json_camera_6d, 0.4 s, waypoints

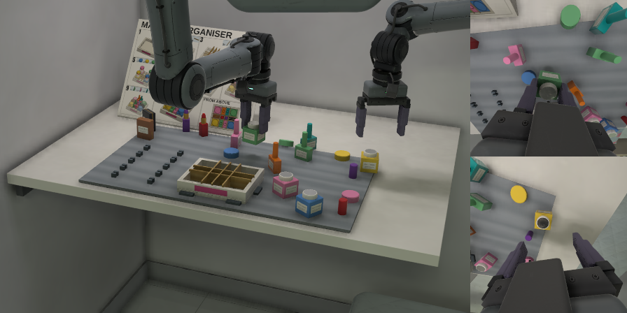R 356 -64 1771, -3 92 40, 99 -3 14, 94. L 50 -79 1850, -3 91 41, 82 25 -51, 43. Base. Camera 767, 3 -92 -40
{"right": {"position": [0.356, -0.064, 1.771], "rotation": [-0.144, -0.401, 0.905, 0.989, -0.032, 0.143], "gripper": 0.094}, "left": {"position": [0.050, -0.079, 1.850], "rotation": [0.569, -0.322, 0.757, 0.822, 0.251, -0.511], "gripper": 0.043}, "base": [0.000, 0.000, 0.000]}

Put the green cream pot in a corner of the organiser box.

{"right": {"position": [0.357, -0.064, 1.771], "rotation": [-0.144, -0.401, 0.905, 0.989, -0.033, 0.143], "gripper": 0.094}, "left": {"position": [0.032, -0.033, 1.724], "rotation": [0.359, -0.373, 0.855, 0.933, 0.164, -0.320], "gripper": 0.033}, "base": [0.000, 0.000, 0.000]}
